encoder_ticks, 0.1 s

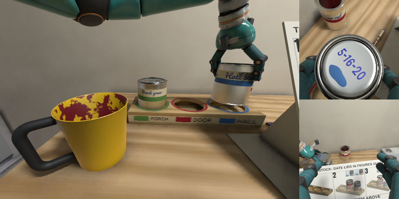R joints 41 57 15 130 60 -82 113, 499 -275 361, 88 33 -34, 35 -94 1, 112, tips 0 -65 145, 12 64 146, -12 64 147. L joints 91 27 -58 66 -110 73 -70, 638 -29 160, 40 -29 -87, -58 -82 1, 94, tips 0 56 146, 12 -54 147, -12 -55 147. Torso joints 481. Base. Head 28 22. Camera 190 44 214, 82 44 -38, 47 -88 0
2514,2700,2217,3526,2736,1120,3338,112,0,-65,145,12,64,146,-12,64,147,3082,2358,1390,2795,801,2878,1253,94,0,56,146,12,-54,147,-12,-55,147,481,0,0,2048,2368,2298

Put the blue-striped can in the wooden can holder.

2513,2700,2216,3527,2736,1120,3338,112,0,-65,145,12,64,146,-12,64,146,3119,2296,1383,2655,841,2915,1176,79,0,28,145,12,-29,146,-12,-28,146,481,0,0,2048,2367,2298
